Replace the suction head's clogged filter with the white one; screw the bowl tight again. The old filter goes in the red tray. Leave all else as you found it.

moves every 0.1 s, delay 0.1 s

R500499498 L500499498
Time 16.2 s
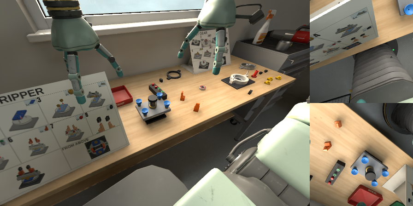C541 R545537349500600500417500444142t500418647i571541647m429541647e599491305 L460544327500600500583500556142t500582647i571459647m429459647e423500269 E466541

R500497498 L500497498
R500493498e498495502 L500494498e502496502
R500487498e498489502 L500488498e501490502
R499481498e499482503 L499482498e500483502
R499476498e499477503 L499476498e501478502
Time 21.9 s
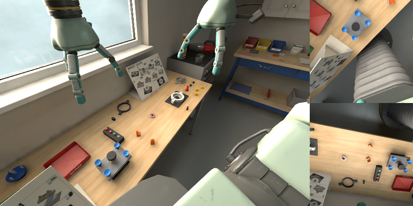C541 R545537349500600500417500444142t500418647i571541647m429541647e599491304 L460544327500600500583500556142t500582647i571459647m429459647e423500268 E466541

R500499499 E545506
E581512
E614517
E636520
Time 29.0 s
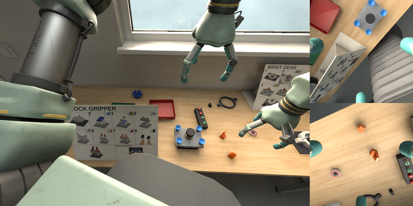C549 R602609309501600500442500581111t500435647i554531647m446531647e642552248 L537555331500600500589500455110t500565647i554469647m446469647e469504331 E521549

R440513517500505501500t500507500i490494500m510494500 L448530516500507500500t500493500i490506500m510506500
R439513517500505500500t500508500i490494500m510494500 L448530516500507500500t500492500i490506500m510506500
R439513517500505500500t500508500i490494500m510494500 L447530517500507500500t500492500i490506500m510506500
R439512517500504500500t500508500i490494500m510494500 L447529517499506501500t500492500i490506500m510506500
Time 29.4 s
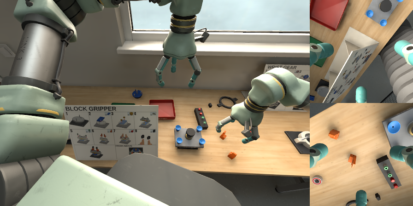C549 R582614315500600500447500585088t500443647i543525647m457525647e633557264 L519566337500600500585500447087t500557647i542476647m458476647e451511336 E521549

R439512517500504500500t500508500i491495500m509495500 L447529517500506501500t500491500i490506500m510506500
R440514517501504501500t500508500i495498500m505498500e457530539 L448529516500506501500t500491500i489506500m511506500
R445521516501505500500t500511500i497498500m503498500e455541533 L455525513500506500500t500489500i494503500m506503500
R452531512501505501500t500503500i495497499m505497499e457550523 L464520511500505500500t500488500i495503500m505503500
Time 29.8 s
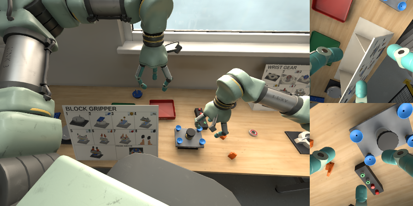C549 R561619321500600500451500587068t500453647i534520647m466520647e620563280 L501576343500600500581500441062t500546647i530483647m470483647e434518336 E521549

R468539508500504500500t500513497i482489494m518489494e467548511 L479512506t500488500i497502500m503502500
R483543503500503500500t500505500i500500499m500500499e479542500 L491505502t500497499i495503499m505503499
R495536501t500511498i492495497m508495497e489531495 Lt500488496i483510493m518510493
R500526499t500499502i509506503m491506503 Lt500497499i497502499m503502499
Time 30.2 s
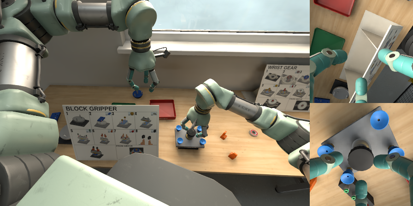C549 R550633324500600499456501590047t500464646i526514644m474514644e608580285 L494581346500600500579500438047t500535647i525485646m475485646e425522335 E521549

R500513499t500498501 Lt500488498i490506496m510506496
Lt500501502i508495503m491495503
hold
hold
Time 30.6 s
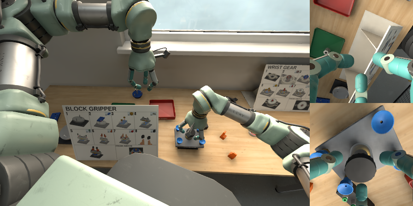C549 R550638325500600499456501590058t500463647i532519647m468519647e606585284 L494581346500600500579500438033t500527646i520489645m480489645e424522335 E521549

Ri501500500m499500500
hold
L501498498
R502498498 L501497497
R503499498 L502496497
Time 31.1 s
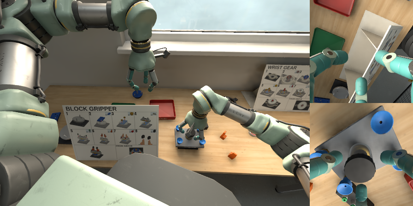C549 R550638325500600500456501590060t500462647i533519647m467519647e606585284 L494581346500600500579500438044t500530647i525485646m474485646e424522335 E521549

R503499498
R502499498
hold
L500499498
hold
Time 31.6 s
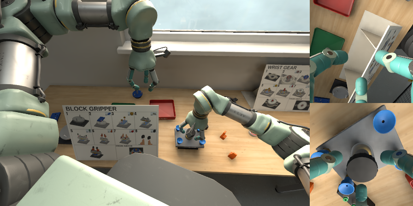C549 R550638324500600500456501590060t500462647i533519647m467519647e607585284 L494580345500600500579500438044t500530647i525485646m474485646e425522335 E521549

Rt500505500i496498500m504498500
Ri495497500m505497500
R500500499501499500500t500505500
Rt500505500i495497500m505497500
Rt500505500i495497500m505497500
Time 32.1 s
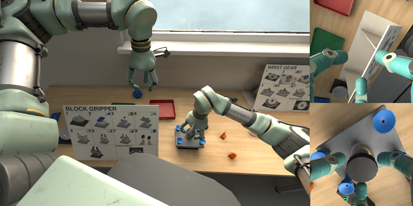C549 R550638325500600500455500589049t500468647i528516647m472516647e607585284 L494580345500600500579500438044t500530647i525485646m474485646e425522335 E521549

R500499498500499500500t500505500i495497500m505497500
Rt500505500i495497500m505497500
Rt500500499i500500499m505497500
Rt500507498i491495497m508495497
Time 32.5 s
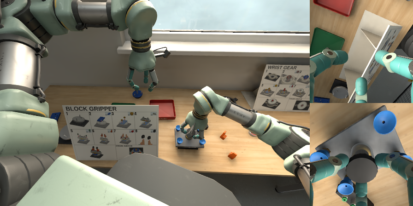C549 R550638325500600500454500589041t500471647i525515647m476514647e607585283 L494580345500600500579500438044t500530647i525485646m474485646e425522335 E521549

R501499499500499500500t500519492i476486488m523487488
Rt500525489i470482483m528484482
R500498498500498500500t500523489
R500498499500498500500i472482484m527485484
R500498499500495500500t500525487i469480480m530483480
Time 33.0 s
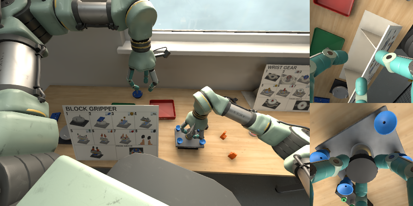C549 R550638324500600500453500588037t500473646i523515646m478513646e607585283 L494580345500600500579500438044t500530647i525485646m474485646e425522335 E521549

R501498499500492500500t500528486i467478477m534481477
R501498499500485500500t500531483i464477473m537480473
R501498499500477500500i465476473
R501497499500460501500i466474474
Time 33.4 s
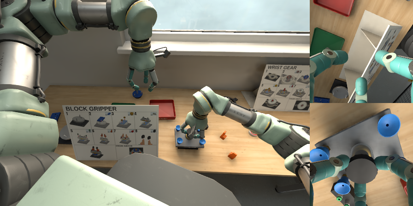C549 R550638324500600499443501582037t500474646i521517646m476511646e607584284 L494580345500600500579500438044t500530647i525485646m474485646e425522335 E521549

R501497499501445501500i468473474m539484473
R501497499501434501500
R501497499501431500500i469472474m540485473
R501497499500431500500
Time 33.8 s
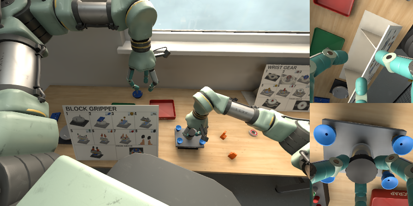C549 R550638325500600500405500532037t500474646i523515646m478513646e609579285 L494580345500600500579500438044t500530647i525485646m474485646e425522335 E521549

R500497498500431500500i465475474m537480473
R501497498500431500500
R501497497500431500500t500530484m535479474
R501497497500431500500
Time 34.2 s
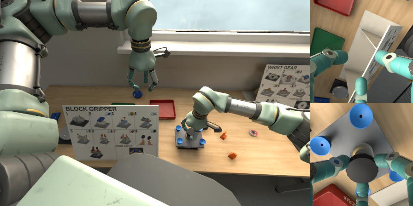C549 R550638324500600500413500451037t500474646i524514646m479514646e609571287 L494580345500600500579500438044t500530647i525485646m474485646e425522335 E521549

R502497498500432500500
R502497498500432500500
R502497498500432500500
R502497498500431500500
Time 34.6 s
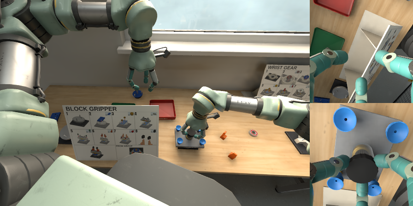C549 R550638324500600500477500403037t500474646i524514646m479514646e609563289 L494580345500600500579500438044t500530647i525485646m474485646e425522335 E521549

R502497499500431500500
R502497499500431500500
R502497499500431500500
R502497499500431500500m535478474
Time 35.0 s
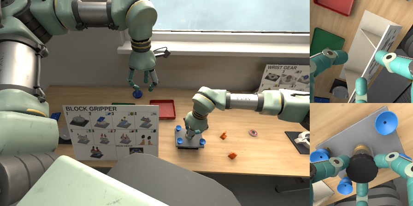C549 R550638324500600500557500418037t500474646i524514646m479514646e608556291 L494580345500600500579500438044t500530647i525485646m474485646e425522335 E521549

R502497500500432500500
R502497500500432500500
R502497500500432501500
R501497500500431501500
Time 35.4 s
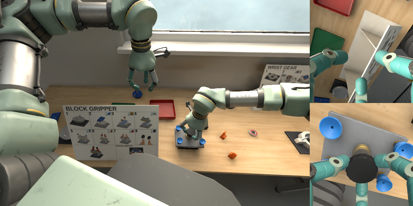C549 R550638324500600500599500486037t500474646i524514646m479513646e606550292 L494580345500600500579500438044t500530647i525485646m474485646e425522335 E521549

R501497500501431500500
R501497500501431500500
R500497500501431500500
R500497500500431500500
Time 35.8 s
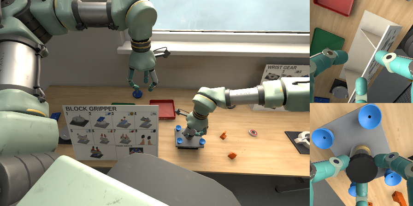C549 R550638324500600500577500564037t500474646i524514646m479513646e604545293 L494580345500600500579500438044t500530647i525485646m474485646e425522335 E521549

R500497500500431500500
R500497500500431500500
R500497499500431500500
R500497499501431500500
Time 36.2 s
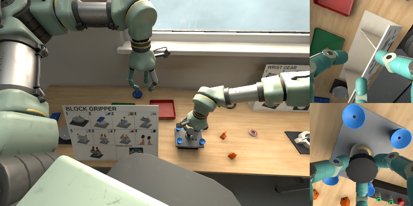C549 R550638324500600500504500600037t500474646i524514646m479513646e601540294 L494580345500600500579500438044t500530647i525485646m474485646e425522335 E521549

R500497499501435500500
R499497498500454500500
hold
R500498498t500525488i469480480m529481480
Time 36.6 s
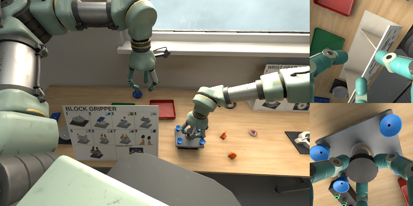C549 R550638324500600500439500579037t500474646i524514646m479513646e599537295 L494580345500600500579500438044t500530647i525485646m474485646e425522335 E521549

Ri469480481m528481481
Rt500524489i470481482m527482482
Rt500522490i473482484m525483484
hold
R500498498t500512496i485490494m514491494
Rt500501500i499500500m501500500
R500498498500502500500t500499500i501501500m499501500
R500498498500503500500t500498500i502501500m498501500
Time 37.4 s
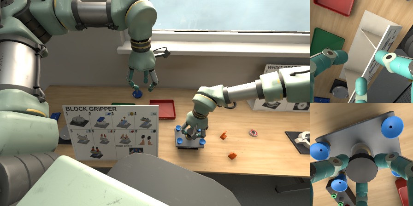C549 R550638324500600500438500578039t500472647i525514647m478514647e599537295 L494580345500600500579500438044t500530647i525485646m474485646e425522335 E521549

R500498498500516500500t500497499i503501499m498501499
R500499498501536500500t500495500i504502500m495502500
R501499498501555500500i503502500m494502500
R501499499500564500500m496502500
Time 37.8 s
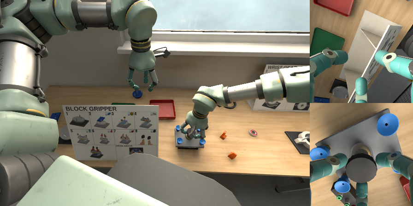C549 R550637324500600500452500588046t500469646i528516646m475516646e599537295 L494580345500600500579500438044t500530647i525485646m474485646e425522335 E521549

R501499498500566500500m498501500
R501499499500566500500
R501499498500567500500
R500499499500567500500
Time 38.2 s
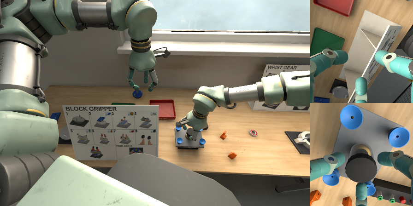C549 R550638324500600500528500596052t500466647i529517647m471517646e601541294 L494580345500600500579500438044t500530647i525485646m474485646e425522335 E521549

R500499498500567500500
R500499499500566500500
R501499498500566500500
R501499499501567500500
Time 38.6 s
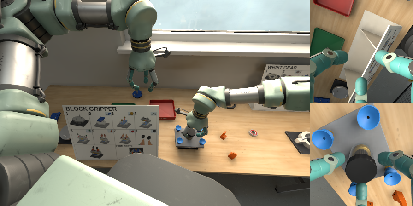C549 R550638324500600499589500546052t500466647i529517647m471517646e604545293 L494580345500600500579500438044t500530647i525485646m474485646e425522335 E521549

R501499498500567500500
R500499498500567500500
R500499498500566500500
R500498499500566499500
